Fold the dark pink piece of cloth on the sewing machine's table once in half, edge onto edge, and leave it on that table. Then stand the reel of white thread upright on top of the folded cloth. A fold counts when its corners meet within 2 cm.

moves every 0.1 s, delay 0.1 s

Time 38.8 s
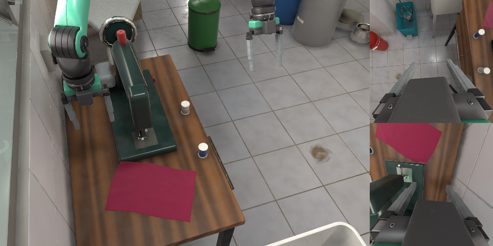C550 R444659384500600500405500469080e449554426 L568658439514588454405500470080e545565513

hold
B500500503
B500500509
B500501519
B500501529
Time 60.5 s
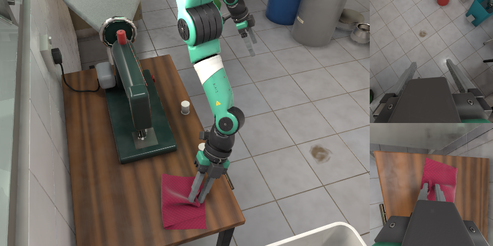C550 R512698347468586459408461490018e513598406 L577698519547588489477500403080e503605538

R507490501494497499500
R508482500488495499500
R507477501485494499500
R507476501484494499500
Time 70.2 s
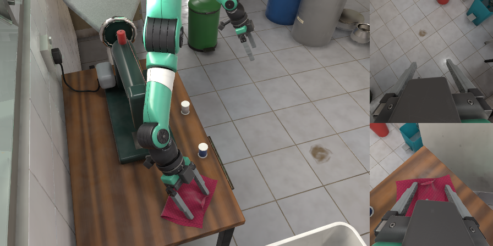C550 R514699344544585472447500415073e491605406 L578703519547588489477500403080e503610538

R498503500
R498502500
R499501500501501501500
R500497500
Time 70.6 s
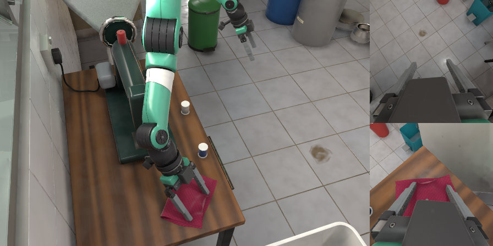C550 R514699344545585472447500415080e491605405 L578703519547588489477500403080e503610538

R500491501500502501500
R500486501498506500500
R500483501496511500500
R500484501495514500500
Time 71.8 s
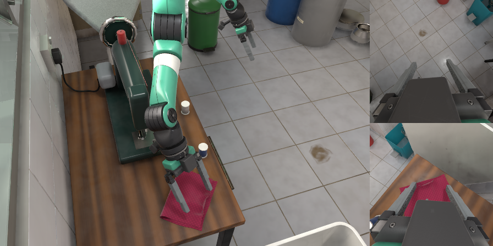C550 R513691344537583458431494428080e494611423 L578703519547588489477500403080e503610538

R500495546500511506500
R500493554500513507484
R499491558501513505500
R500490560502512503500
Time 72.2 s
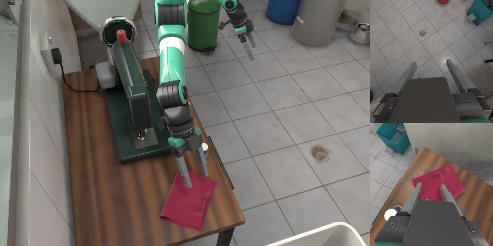C550 R513688363523586454422488439050e494611447 L578703519547588489477500403080e503610538

R501491560504508498500
R503491557506505494500
R503493549507503492500
R503494538506502493497
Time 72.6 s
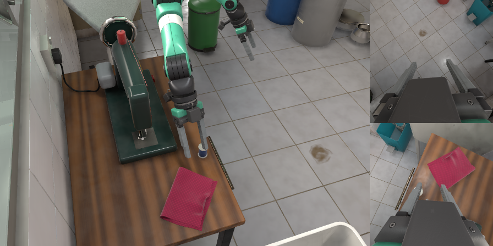C550 R513685383523588457417495445050e491606465 L578703520547588489477500403080e503610538

R502497523504501495497
R501499510502500498497
hold
hold
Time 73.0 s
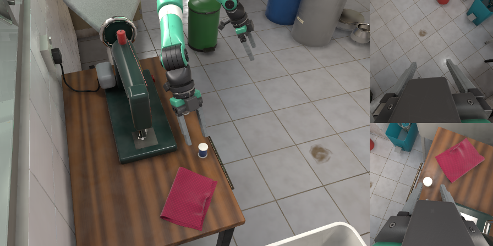C550 R514684389526588460416500446047e492605469 L578703519547588489477500403080e503610538

R500500500
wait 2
B499504499
B497514495
B493529489
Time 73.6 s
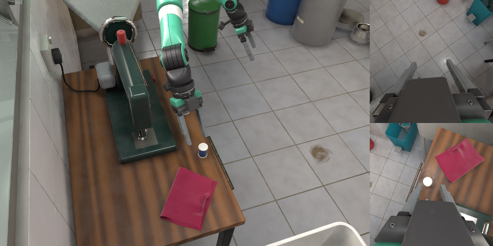C550 R513684390526588460416500446047e492605469 L578703520547588489477500403080e503610538

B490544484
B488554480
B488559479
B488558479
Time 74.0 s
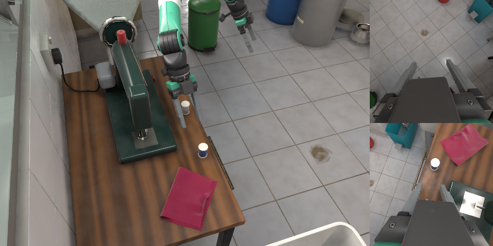C550 R509684409524588459414500450047e492605486 L580703536546588487472500404080e505610554

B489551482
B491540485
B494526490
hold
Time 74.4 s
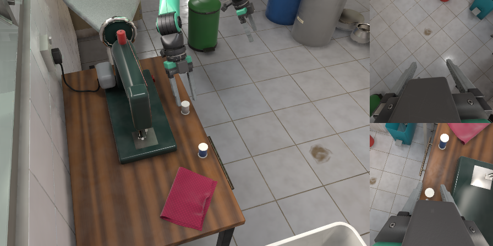C550 R506684429522588458411500454047e493605509 L583703553545588484467500405080e510610576

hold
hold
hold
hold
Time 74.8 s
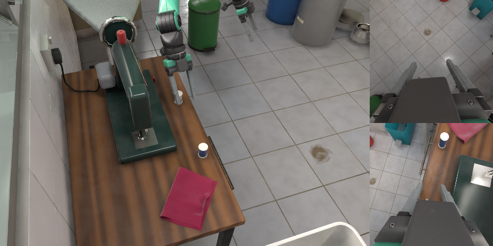C550 R506684430521588458411500454047e493605511 L583703553545588484467500406080e510610579

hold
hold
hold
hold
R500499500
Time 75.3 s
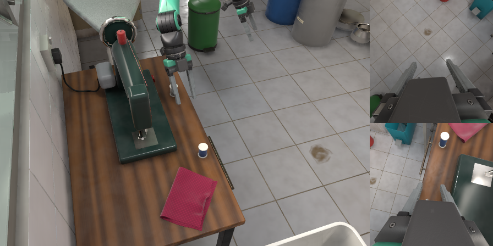C550 R506684430521588458411500454047e493605511 L583703553545588484467500406080e510610579

hold
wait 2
B500501499
B499509489
B497523472
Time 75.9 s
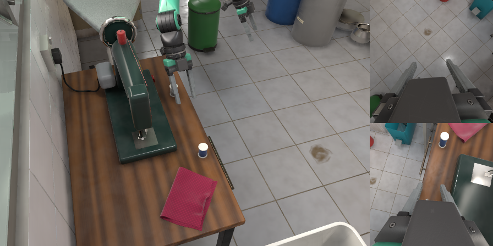C550 R506684430521588458411500455047e493605512 L583703553545588484467500406080e510610579

B495536458
B495539455
B496531465
hold
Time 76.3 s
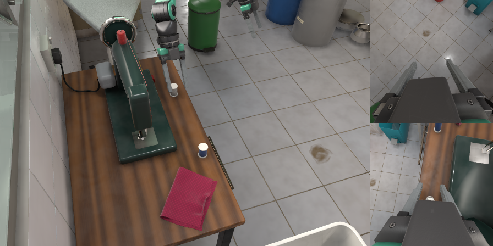C550 R498684447516588456406500466047e495605529 L589703559543588479456500410080e520610593

hold
hold
hold
hold
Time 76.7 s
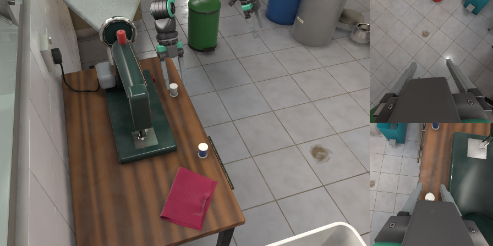C550 R497684446516588456406500466047e495605529 L589703559543588478455500411080e521610594

hold
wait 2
R500499500 L500499500
R500494500e500494500 L500494500e500494500
R500486500e500486500 L500486500e500486500
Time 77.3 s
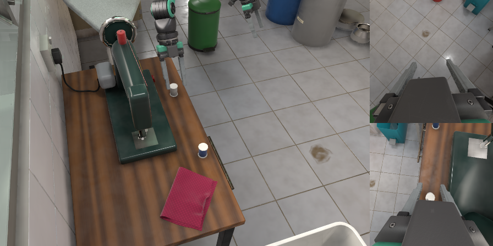C550 R497684447516588456406500466047e495605529 L589703559543588478455500411080e521610594

R500479500e500478500 L500479500e500478500
R500477500e500476499 L500477500e501476500
R500482500e500480499 L500482500e501480500
R500490500 L500490500
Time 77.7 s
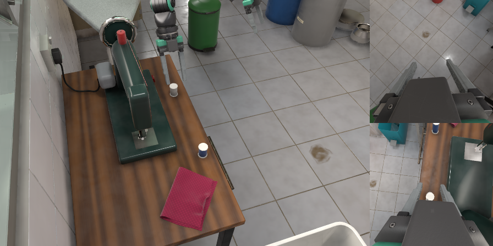C550 R497677447516588456406500466047e495598529 L589697559543588478455500411080e520604594

hold
hold
hold
hold
R497511506504501501500
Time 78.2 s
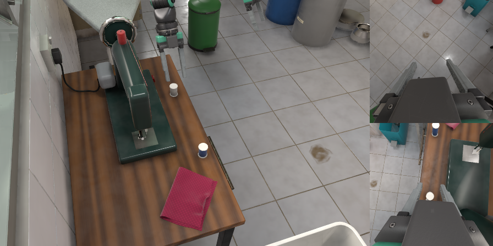C550 R497675447516588456406500466047e495596529 L589694559543588478455500411080e521601594

R494522512507502503500
R493531517509502503500
R494532517508501503500
R496529512506501502500
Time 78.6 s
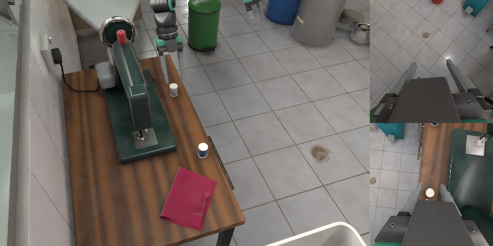C550 R496681450513591461405500468047e494597527 L589694559543588478455500411080e521601594

R498524506
R499521502
R499519500500500500496
R500518500
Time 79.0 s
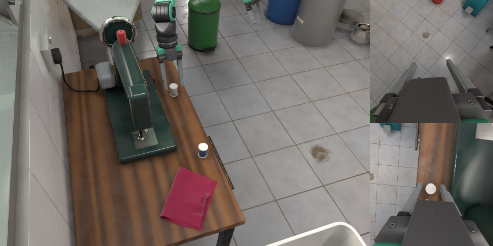C550 R495691453511593466405500469047e493598523 L589694559543588478455500411080e521601594

R500516500
R500511501
hold
hold
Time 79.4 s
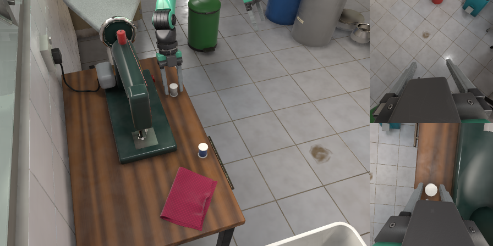C550 R495697453511593466405500468043e493599520 L589694559543588478455500411080e521601594

R500499500500500500460
R500499500500500500460
R500500500500500500471
hold
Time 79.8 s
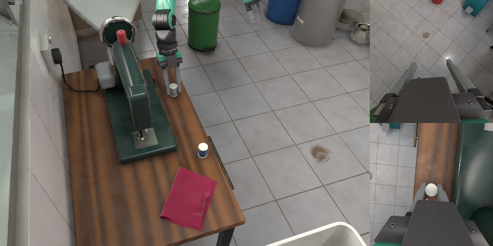C550 R495697453511593466405500468028e493599520 L589694559543588478455500411080e521601594

R500498500
R500486500
R500474500
R500467500
R500468500
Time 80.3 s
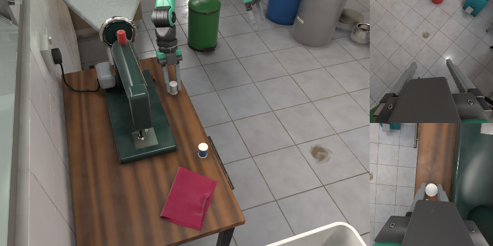C550 R495693453511593466405500469028e494599522 L589694559543588478455500411080e521601594

R500478500
hold
hold
hold
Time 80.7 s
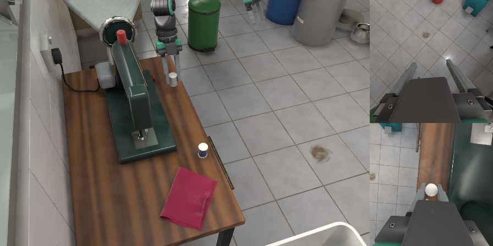C550 R495684453511593466405500469028e494597527 L589694559543588478455500411080e521601594

hold
hold
R500500499
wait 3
B500499501
B503492504
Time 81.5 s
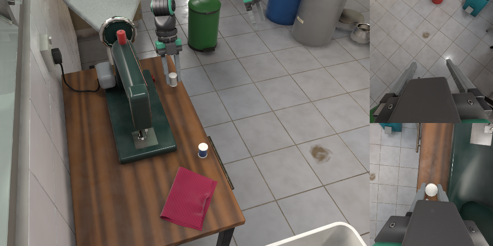C550 R495684453511593466405500469028e494597526 L589694559543588478455500411080e521601594

B507480510
B513466518
B518454525
B521446529
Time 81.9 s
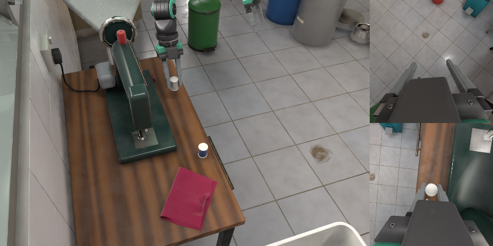C550 R496684445512593466406500466028e494597519 L588694554544588480458500409080e518601586

B522442531
B521443530
R501500500 B519449528
B516458523
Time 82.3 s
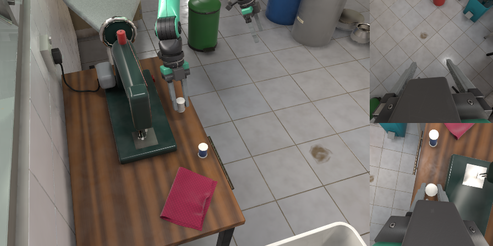C550 R502684419515593467409500458028e494597492 L585694535545588483465500406080e512601562

B511471516
B506485508
hold
hold
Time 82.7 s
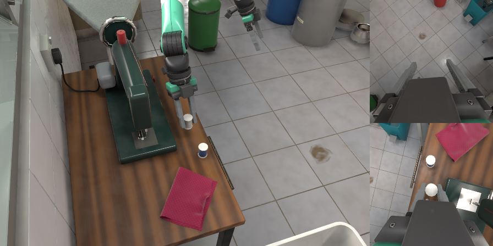C550 R507684404517593468411500454028e495597477 L584694524546588486470500405080e510601548

hold
hold
hold
R500500485499505500500
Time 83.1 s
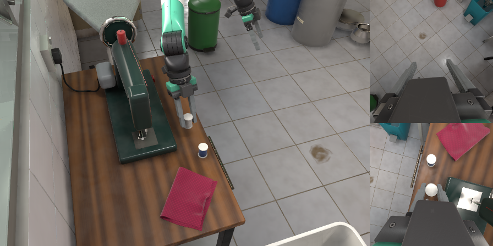C550 R507684405517593468411500454028e495597478 L584694525546588486470500405080e510601548

R500500469498509499500
R501500451498514499500
R500501443498515499500
R500502438499514500500
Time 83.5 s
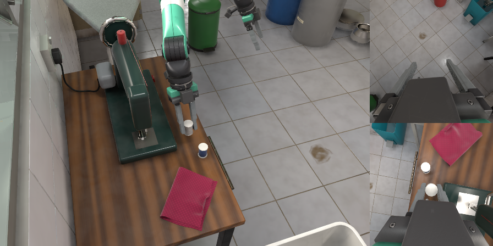C550 R508684396514593465408500462028e494599471 L584694525546588486470500405080e510601548

R499503437499511500500
R499503438500509500500
R499504439501509500500
R499504439501509500500
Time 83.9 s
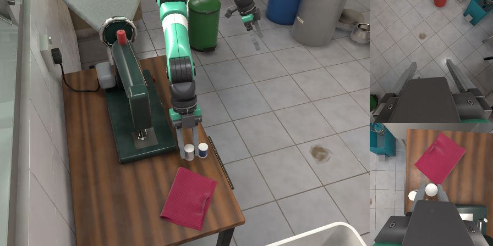C550 R508686371509592462403500478028e496603445 L584694525546588485470500405080e510601548

R499505441501508500500
R499511454501506501500
R499516469502504501500
R499519486502502501500
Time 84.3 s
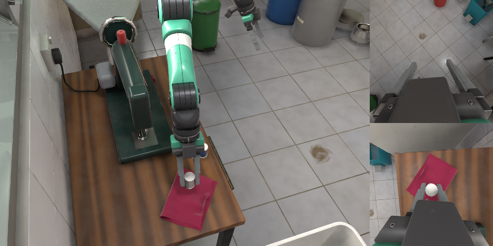C550 R508688352505593463401500487028e498600428 L584694525546588485470500405080e510601548

R499519495
R499516500
R500512501
hold
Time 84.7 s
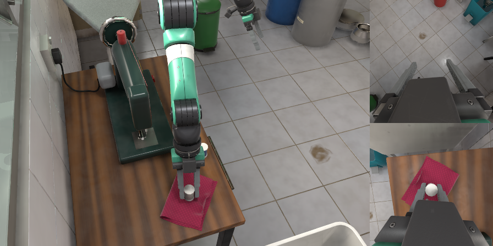C550 R507695349504593464401500488028e500595415 L584694525546588486470500405080e510601548

R500503500
hold
R500500500
hold
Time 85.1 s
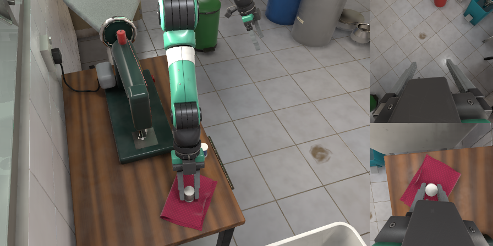C550 R508697349504593464401500488028e500593411 L584694525546588486470500405080e510601548

hold
hold
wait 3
R500500501
hold
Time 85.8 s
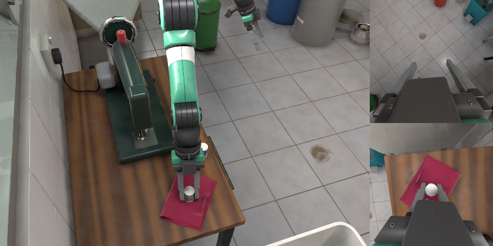C550 R508696349504593464401500488028e500594412 L584694525546588486470500405080e510601548

hold
hold
R500500500500500500524
hold
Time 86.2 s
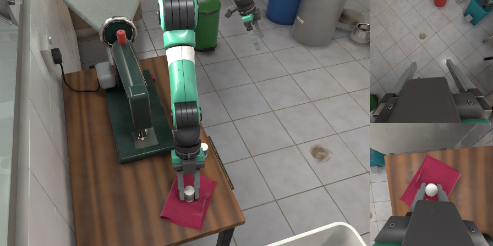C550 R508696349504593464401500488028e500594412 L584694525546588486470500405080e510601548

hold
hold
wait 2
R500499500
R500490499498500499500
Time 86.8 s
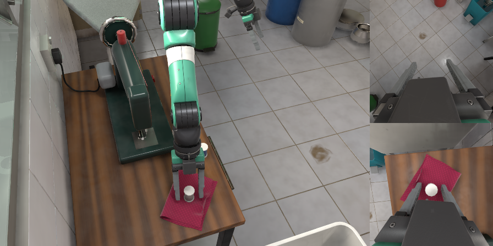C550 R508696349504593464401500488052e500594412 L584694525546588486470500405080e510601548

R500480499495500499500
R500472501492500499500
R500468502491500499500
R499464507491500499500
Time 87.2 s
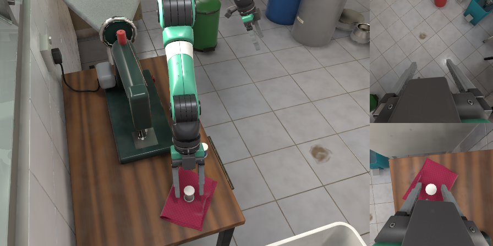C550 R508689349505591458401500488052e498600427 L584694525546588486470500405080e510601548

R499461512492500499500
R498465515493500500500
R499471514495500500500
R499483508
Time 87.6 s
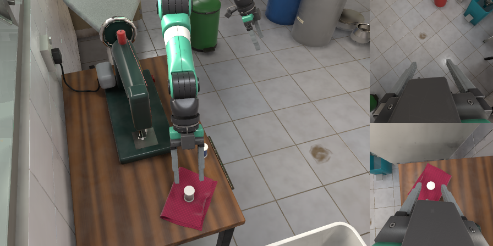C550 R507676353506587450401500488052e497603442 L584694525546588486470500405080e510601548

R500492504
hold
hold
R500500500
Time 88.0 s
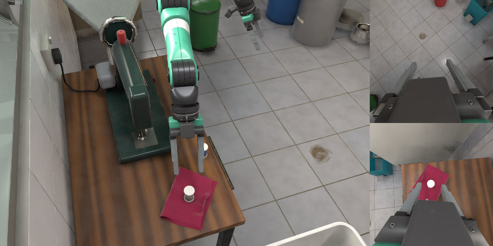C550 R507673355506586449401500488052e496603444 L584694525546588486470500405080e510601548

hold
hold
hold
hold
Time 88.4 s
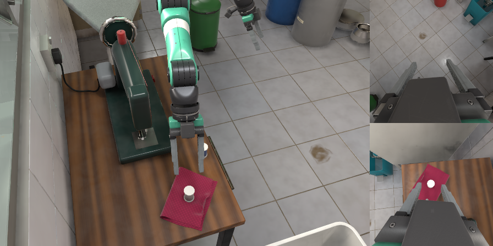C550 R507673355506586449401500488052e496603444 L584694525546588486470500405080e510601548

hold
hold
hold
hold
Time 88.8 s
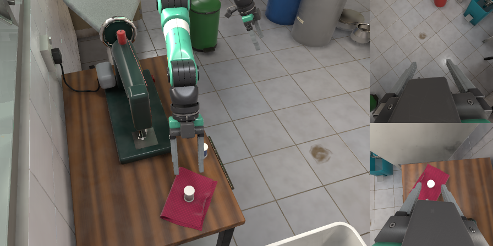C550 R507673355506586449401500488052e496603444 L584694525546588486470500405080e510601548

done
